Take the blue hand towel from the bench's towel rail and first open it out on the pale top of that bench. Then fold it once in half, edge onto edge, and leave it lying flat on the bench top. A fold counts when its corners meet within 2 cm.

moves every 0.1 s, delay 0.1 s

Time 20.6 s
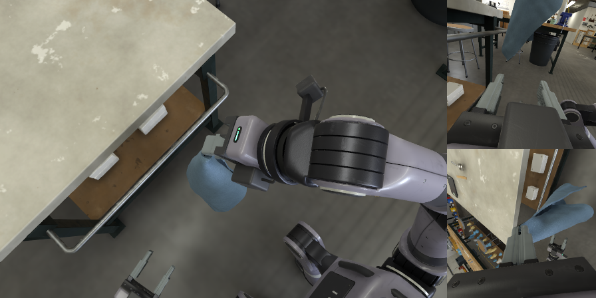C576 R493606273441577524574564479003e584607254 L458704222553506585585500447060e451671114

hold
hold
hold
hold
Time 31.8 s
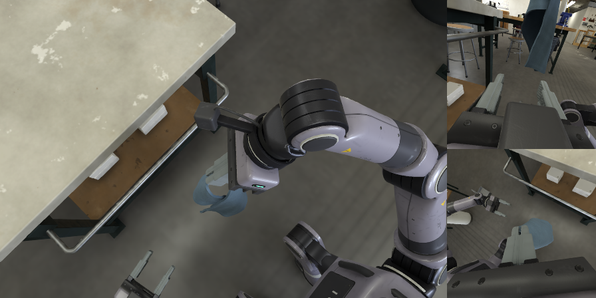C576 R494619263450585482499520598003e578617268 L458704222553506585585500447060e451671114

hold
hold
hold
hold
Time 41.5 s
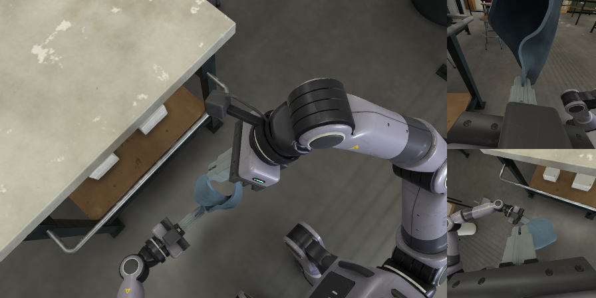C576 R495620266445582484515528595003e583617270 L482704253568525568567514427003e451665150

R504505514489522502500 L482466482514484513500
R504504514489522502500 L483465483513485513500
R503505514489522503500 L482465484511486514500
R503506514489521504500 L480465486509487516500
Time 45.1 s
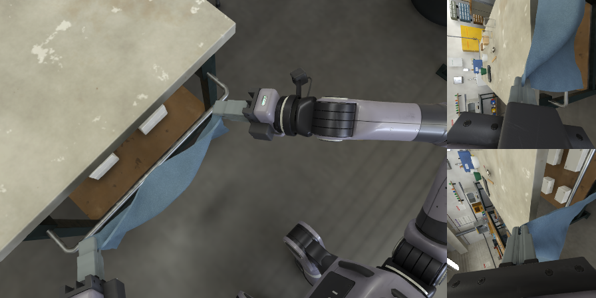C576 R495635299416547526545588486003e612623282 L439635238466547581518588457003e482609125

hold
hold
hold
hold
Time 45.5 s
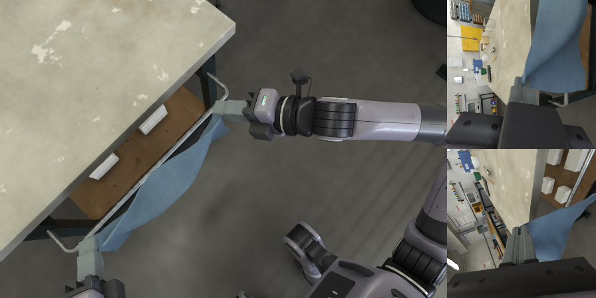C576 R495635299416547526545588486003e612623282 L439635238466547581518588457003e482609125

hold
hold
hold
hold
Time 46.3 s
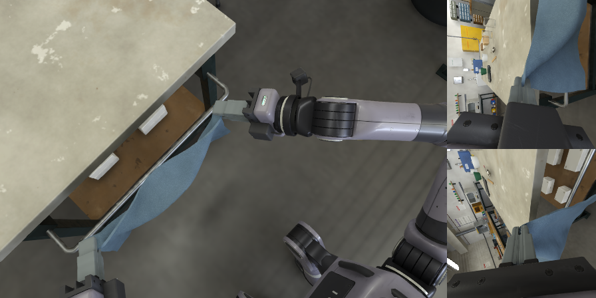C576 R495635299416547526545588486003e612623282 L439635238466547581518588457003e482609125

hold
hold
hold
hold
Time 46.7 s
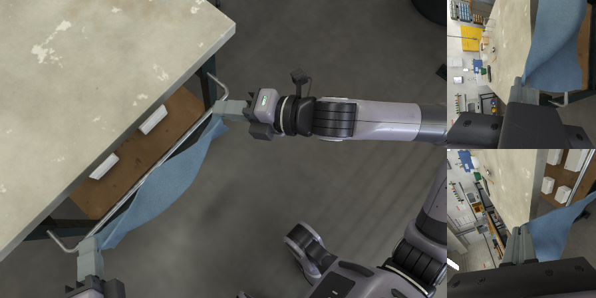C576 R495635300416547526545588486003e612623282 L439635238466547581518588457003e482609125

hold
hold
hold
hold
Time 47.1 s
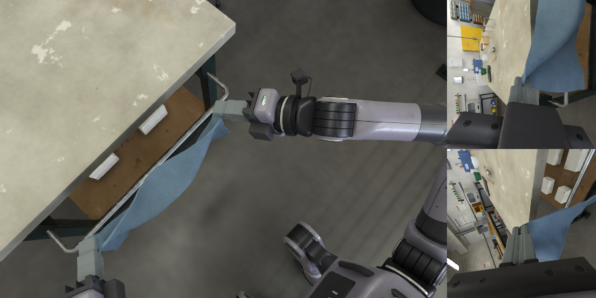C576 R495635300416547526545588486003e612623282 L439635238466547581518588457003e482609125

hold
hold
hold
hold
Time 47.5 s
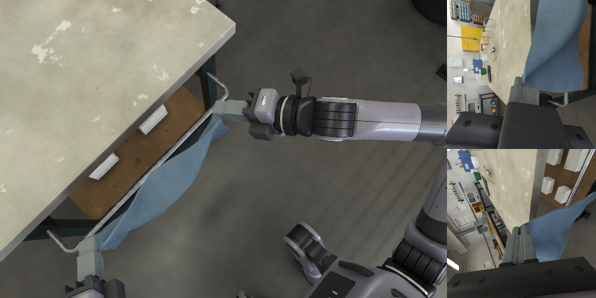C576 R495635300416547526545588486003e612623282 L439635238466547581518588457003e482609125

hold
hold
hold
hold
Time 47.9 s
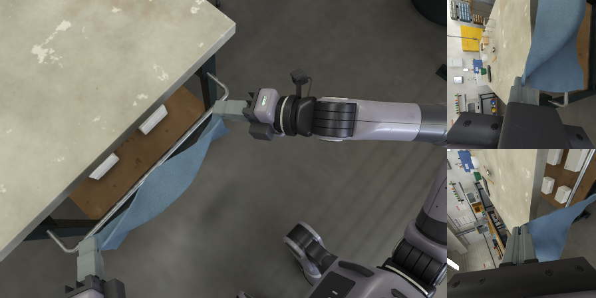C576 R495635300416547526545588486003e612623282 L439635238466547581518588457003e482609125

hold
R492500512502504504500 L489500509504497502500e498501509
R485500524504507508500e489502501 L479500518507493505500e496502518
R482501529504509510500e486505504 L475501522508491506500e495502522
R482500528504509510500e485504504 L476498522510491506500e495502523
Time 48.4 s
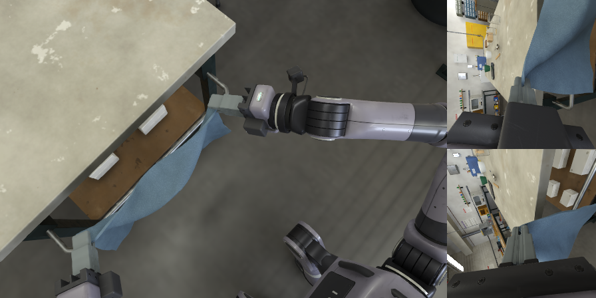C576 R492635304415542532540591486003e610623282 L434635241460542582518591462003e481610128

R482499527504509510500e483507505 L476498521510491506500e495503524
R482499528504509510500e482514510 L476500521510491505500e491509524
R483499529505509511500e481521513 L477498522510492506500e479519521
R485500527505508510500e481523513 L478497520509492506500e468531515
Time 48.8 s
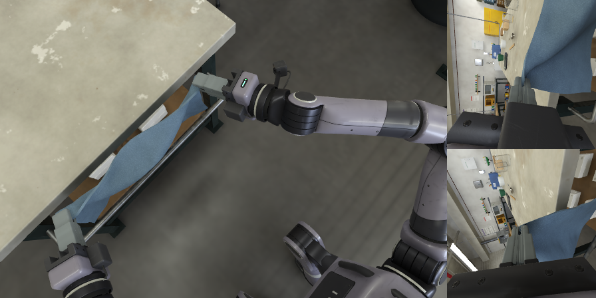C576 R484635316415527545524596488003e603627285 L424635251447527580514596476003e478612139

R491500516503505506500e488516509 L484497510507494503500e474526507
R497499506
L500497499501500501500
hold
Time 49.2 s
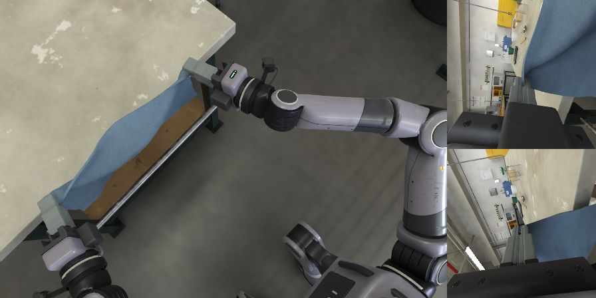C576 R480635324417518552515598491003e597633289 L418635256440518578511598486003e469621143

hold
hold
hold
hold
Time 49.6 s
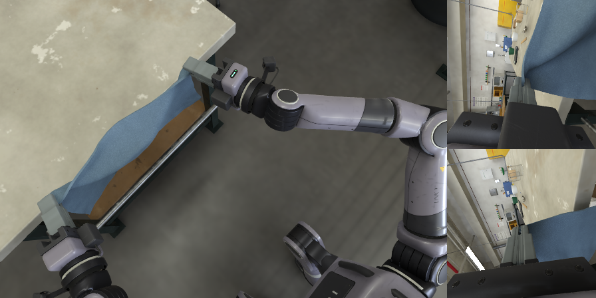C576 R480635324417518552515598491003e597633289 L418635256440518578511598486003e469621143

hold
hold
hold
hold
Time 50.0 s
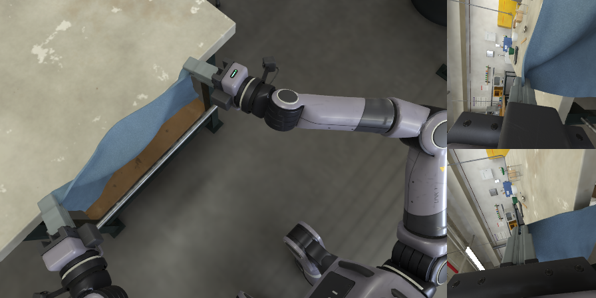C576 R480635324417518552515598491003e597633289 L418635256440518578511598486003e469621143

hold
hold
hold
hold
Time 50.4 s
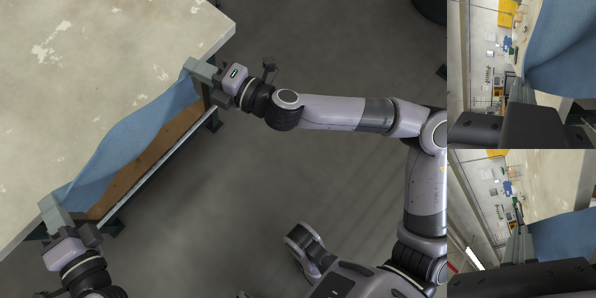C576 R480635324417518552515598491003e597633289 L418635256440518578511598486003e469621143

hold
hold
hold
hold
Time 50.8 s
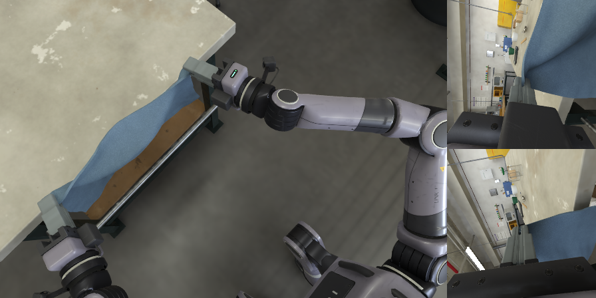C576 R480635324417518552515598491003e597633289 L418635256440518578511598486003e469621143

hold
hold
hold
hold
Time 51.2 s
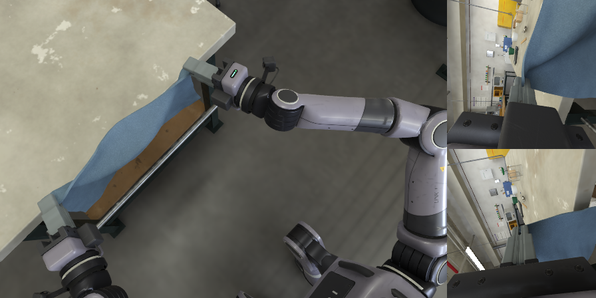C576 R480635324417518552515598491003e597633289 L418635256440518578511598486003e469621143

hold
hold
hold
hold
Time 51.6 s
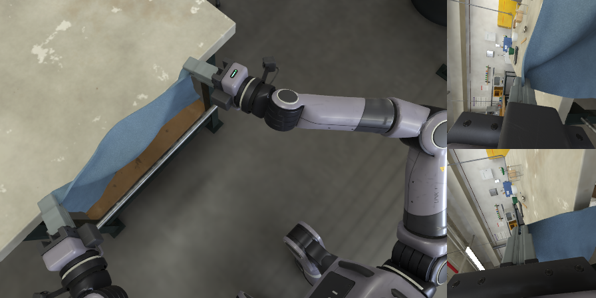C576 R480635324417518552515598491003e597633289 L418635256440518578511598486003e469621143

hold
hold
hold
hold
hold
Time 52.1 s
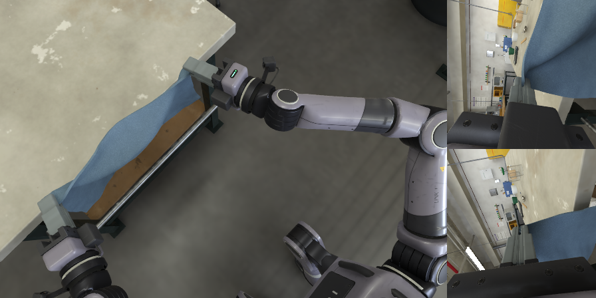C576 R480635324417518552515598491003e597633289 L418635256440518578511598486003e469621143

hold
R490504511501502501500e487511503 L489504509501498501500e492513511
R480509522501504502500e475517504 L477508518502497501500e485525522
R475515527501504502500e470516501 L470513523502496501500e484530527
R476510526501504503500e469512497 L471510521502496502500e487530529
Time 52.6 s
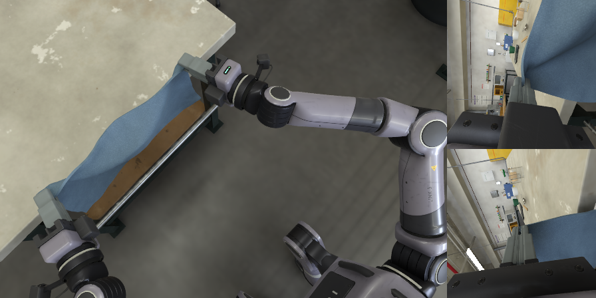C576 R475637328418517555514599491003e592637290 L413637260438517577511599487003e466626148

R477510524501503502500 L473510520502497502500e491530528
R477512522501502501500 L475511520e494530528
R478511521 L477511520e499527529
R479511520 L478511519
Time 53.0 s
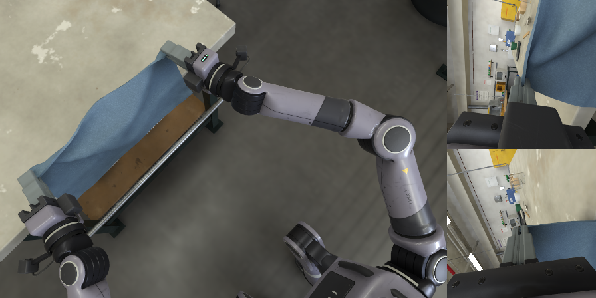C576 R465642339420514558511599491003e579642287 L402641269434514574509599489003e462638160

R480512518 L480511518
R482512516 L482511517
R487512513 L486511513
R491511510 L491507510
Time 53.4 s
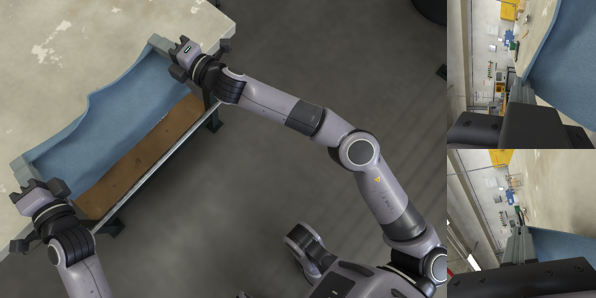C576 R457647346420514558511599492003e565649282 L393647277435514574509599489003e466648175

R493511507 L493509506e522519532
R495515505 L494517504500499500500e514517520
R497517503 L495518502e502511505
R498510501 L498510501e498505499
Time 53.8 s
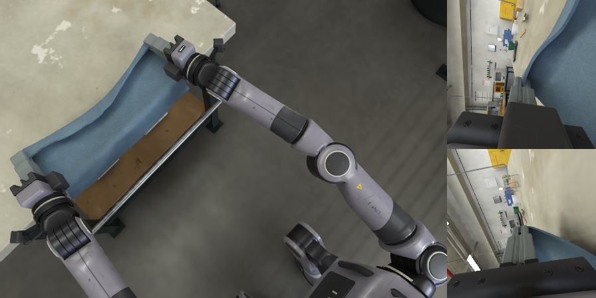C576 R454653350420514558511599491003e557656277 L390652280434514574509599489003e473656186

L499503500e498502499
Le499501499
hold
hold
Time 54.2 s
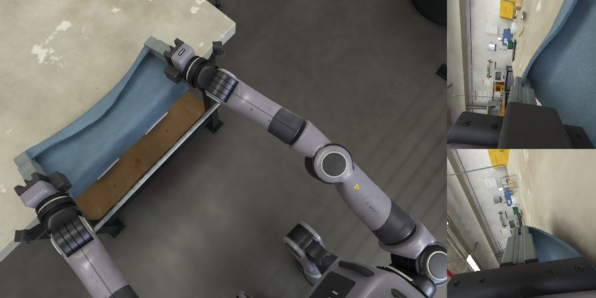C576 R453655350420514558511599492003e556657277 L389655280434514574509599489003e472658185

hold
hold
hold
hold
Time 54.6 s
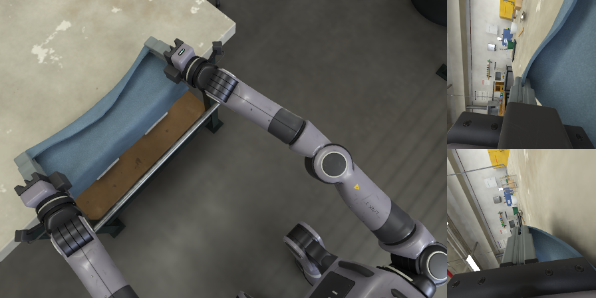C576 R453655350420514558511599492003e556657277 L389655280434514574509599489003e472658185

hold
R502501502 L498500499
R503501504 L497500498e502503503
L497501498e502503503
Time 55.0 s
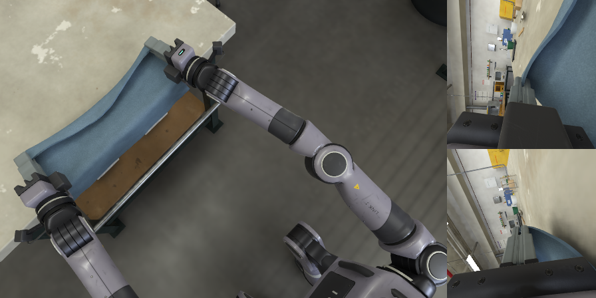C576 R453655350420514558511599492003e556657278 L389655280434514574509599489003e472658185

R500500501 Le501502501
hold
hold
hold
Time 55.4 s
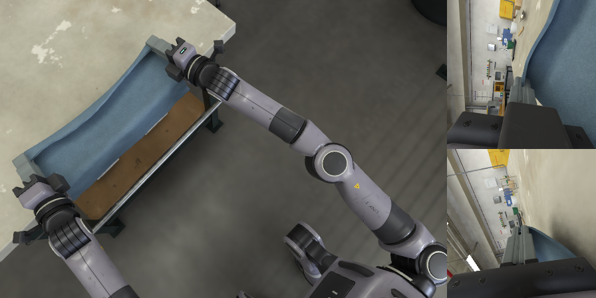C576 R454655351420514558511599492003e556658278 L388655279434514574509599489003e473658186

hold
R500500501
R501501501
R501502502500500500540 L499500499500500500540
R501501502500500500540 L499500499500500500540
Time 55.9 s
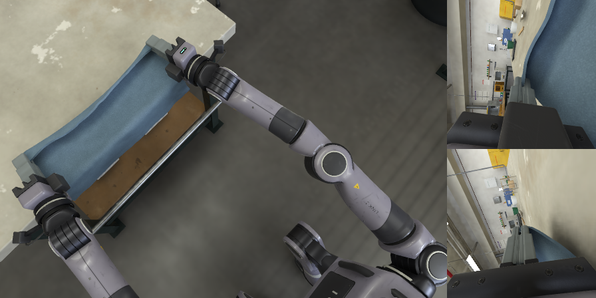C576 R454656351420514558511599492003e556658278 L388655279434514574509599489003e473658186

R500502500500500500540 L499500499501500500540
R500501500500500500540 L500500500501500500540
R500500500500500500540 L500501500500500500540
R500500499500500500540 L500500500500500500540
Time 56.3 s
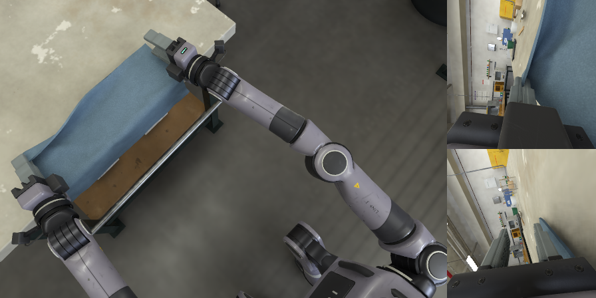C576 R454656352420514558511599492043e557658278 L388655279434514574510599490003e472658185

R500500500500500500540 L500500500500500501540
R500500500500500500518 L500500501500500500540
L500502501500500500540
L501500501500500500530
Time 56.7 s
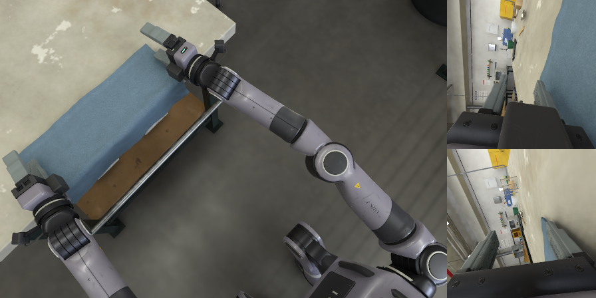C576 R454656351420514558511599492082e557658278 L388655279434514574509599489064e472658185

L500501500
Le500502499
hold
hold
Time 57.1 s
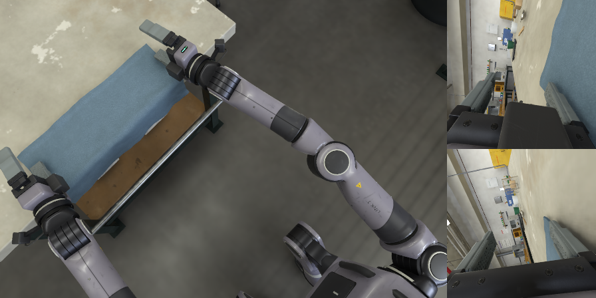C576 R454654351420513558510599492093e557657278 L388655279434514574509599490094e472658185

hold
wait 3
L499503501
L499504501
hold
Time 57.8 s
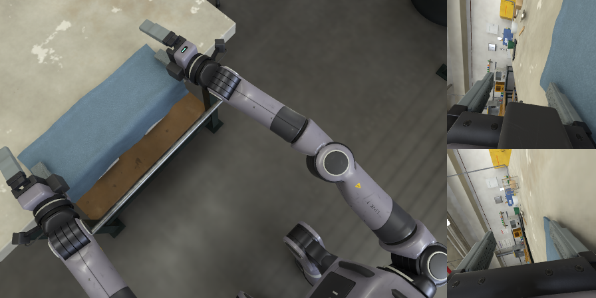C576 R454654351420513558510599492093e557657278 L388655279434514574509599490093e472658185

hold
R499498499
R499489496 Le503502503
R501487491
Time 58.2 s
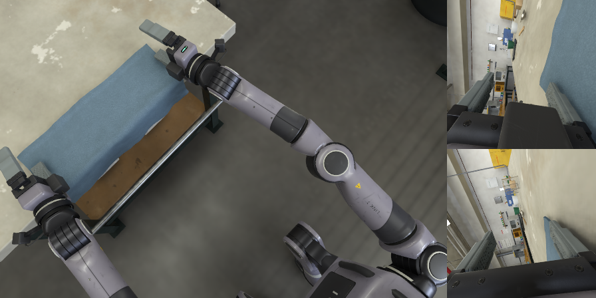C576 R454654351420513558510599492094e557657278 L388655279434514574509599490093e472658185

R504493488
R506500488
R504501486
R504500486
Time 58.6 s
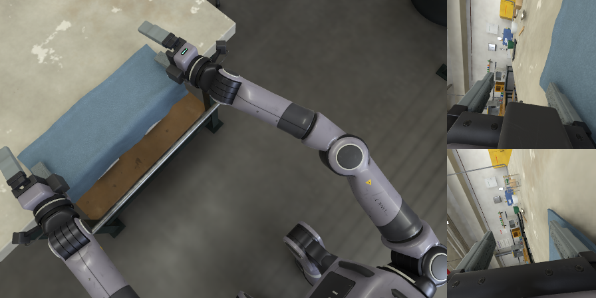C576 R456651347420514558512599492094e563651282 L388655279434514574509599490093e473658186

R505501484
R509503474e523499514
R512506465e526508518
R509509476e517516514
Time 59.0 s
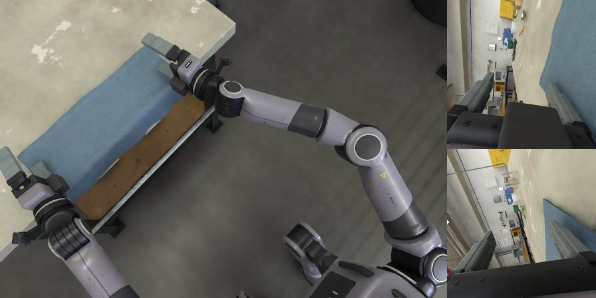C576 R458651338420514558512599492094e572648287 L388655279434514574509599490093e473659186

R503512492e505518508 L500502501
R500511500 L501496500e495496494
R499505501500500500500 L504488500e490490486
L509483499501500501500e485481477
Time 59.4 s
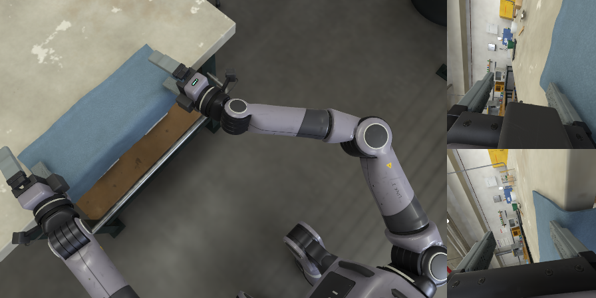C576 R461654332420514558511599492093e576654291 L388655279434514574509599489094e473658186

L512493496e483475471
L510505492499500499500
L511504492500500498500
L513499495
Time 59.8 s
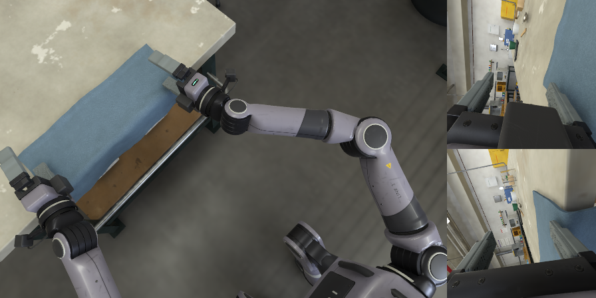C576 R461654332420513559511599492093e576654291 L393652277434514574508599489094e466649175

L516500494e490493480
L526504491e484499473
L532506489e483506470
L521509493e487514482
